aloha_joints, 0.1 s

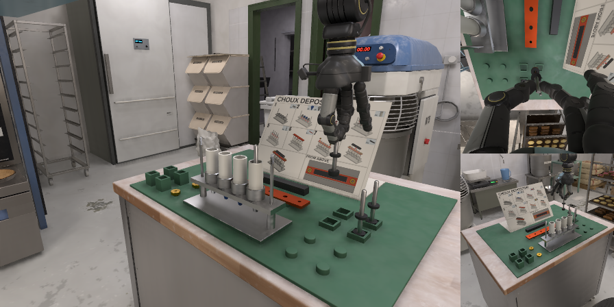R joints 6 50 -1 111 2 15 2, 672 -77 1125, 7 -1 -100, 98 -19 7, 4, tips 0 -14 175, 30 97 175, 0 13 178, -30 104 173. Torso joints 895. Camera -15 -260 1277, 78 56 -28, 58 -82 -2
[0.110, 0.870, -0.017, 1.946, 0.035, 0.258, 0.033, 0.03, 0.000, -0.014, 0.175, 0.030, 0.097, 0.175, 0.000, 0.013, 0.178, -0.030, 0.104, 0.173, 0.895]

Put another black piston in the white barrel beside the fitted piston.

[0.035, 0.782, -0.031, 2.036, 0.052, 0.263, 0.080, 0.00, 0.000, 0.000, 0.169, 0.030, 0.094, 0.177, 0.000, -0.008, 0.168, -0.030, 0.108, 0.170, 0.895]
